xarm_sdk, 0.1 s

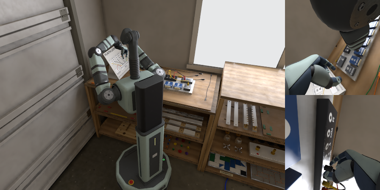R 334 -512 75, -52 -52 -67, 68 -74 5, 12, tips 13 22 104, 13 57 105, 5 37 60, -8 34 54. L 456 -167 328, 0 0 -100, -30 95 0, 13, tips 13 -21 104, 13 -57 105, 5 -37 62, -9 -34 55. Base. Camera -857 584 996, 66 -47 -58, -59 -81 -3
right.set_servo_cartesian([334.3, -512.0, 75.5, 176.2, 47.6, 39.7])
right.set_gripper_position(125)
right.move_thumb(12.8, 22.3, 104.5)
right.move_index(12.6, 56.8, 105.2)
right.move_middle(5.3, 36.7, 59.8)
right.move_ring(-8.1, 34.1, 53.9)
left.set_servo_cartesian([455.9, -166.8, 328.1, 179.8, -0.2, -162.6])
left.set_gripper_position(137)
left.move_thumb(12.6, -21.5, 104.4)
left.move_index(12.9, -57.4, 105.3)
left.move_middle(5.3, -36.7, 62.3)
left.move_ring(-8.6, -33.5, 55.2)
base.move(0.0, 0.0, 0.0)

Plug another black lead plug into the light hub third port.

right.set_servo_cartesian([338.3, -507.9, 83.8, 176.1, 47.6, 39.7])
right.set_gripper_position(123)
right.move_thumb(13.0, 22.5, 103.9)
right.move_index(12.6, 56.4, 105.2)
right.move_middle(5.2, 36.6, 61.4)
right.move_ring(-8.2, 34.2, 54.3)
left.set_servo_cartesian([455.9, -166.6, 328.1, 179.9, -0.1, -162.5])
left.set_gripper_position(141)
left.move_thumb(12.7, -20.7, 104.6)
left.move_index(12.9, -57.7, 105.3)
left.move_middle(5.2, -36.7, 62.4)
left.move_ring(-8.6, -33.5, 55.3)
